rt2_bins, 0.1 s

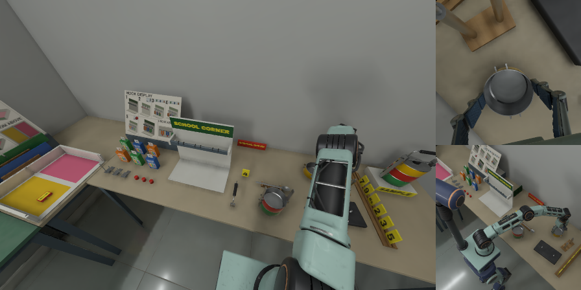R 654 -270 44, 0 0 -100, -94 35 0, 105. Base. Camera 0 156 740, 70 19 -69, 25 -97 0

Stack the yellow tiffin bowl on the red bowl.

0 128 128 134 128 128 128 82 128 128 128
